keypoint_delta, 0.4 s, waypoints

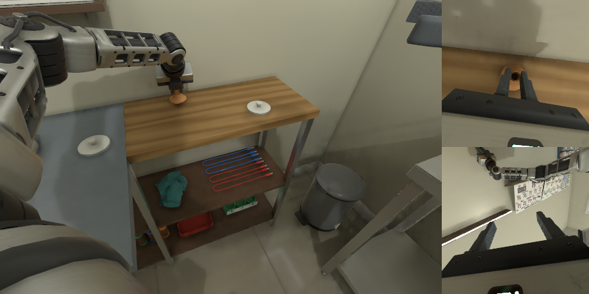R 199 46 228, -84 0 55, -55 0 -84, 84. L -158 346 670, -14 82 56, 97 0 24, 20. Base. Head 33 43. Camera 393, 0 68 73, 100 0 0

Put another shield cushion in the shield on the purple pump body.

R500500500500500500500500500 L524407442507513475546517483 B500500500
